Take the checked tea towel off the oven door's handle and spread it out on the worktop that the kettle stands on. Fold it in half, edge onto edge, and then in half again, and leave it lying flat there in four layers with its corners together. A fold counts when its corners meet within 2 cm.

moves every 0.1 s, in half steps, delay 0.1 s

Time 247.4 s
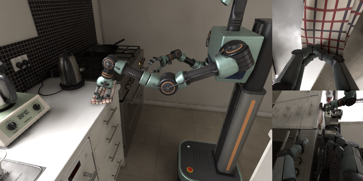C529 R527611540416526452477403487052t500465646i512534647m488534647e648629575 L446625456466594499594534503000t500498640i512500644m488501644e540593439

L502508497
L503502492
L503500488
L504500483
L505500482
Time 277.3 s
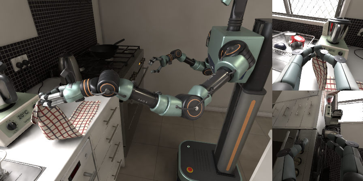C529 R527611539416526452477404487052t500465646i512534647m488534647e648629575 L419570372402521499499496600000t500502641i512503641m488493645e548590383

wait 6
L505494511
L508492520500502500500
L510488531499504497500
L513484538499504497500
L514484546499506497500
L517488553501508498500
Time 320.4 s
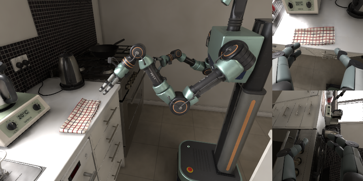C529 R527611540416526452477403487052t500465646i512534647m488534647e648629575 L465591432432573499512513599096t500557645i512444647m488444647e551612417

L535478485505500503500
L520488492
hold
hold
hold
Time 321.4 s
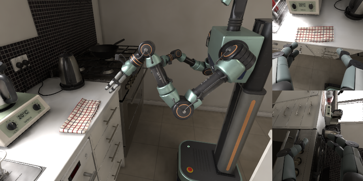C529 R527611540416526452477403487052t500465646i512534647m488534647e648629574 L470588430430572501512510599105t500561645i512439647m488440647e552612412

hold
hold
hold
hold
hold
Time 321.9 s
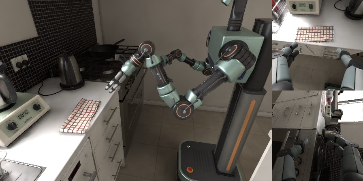C529 R527611540416526452477403487052t500465646i512534647m488534647e648629574 L470588430430572501512510599105t500561645i512439647m488440647e552612412

done
